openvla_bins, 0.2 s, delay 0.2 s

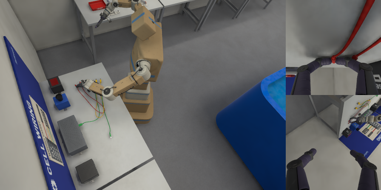R -458 -689 1763, -57 82 -1, 39 25 -89, 92, tips 0 -55 146, 0 54 147. L -585 -111 1659, -56 -9 82, -71 57 -42, 7, tips 0 12 128, 0 -11 128. Base. Camera 2276, 14 -47 -87

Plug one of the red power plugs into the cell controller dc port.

128 128 128 128 128 128 188 128 128 128 128 128 128 129 126 126 128 128 128 1 128 128 128 128 128 128 128 128 128
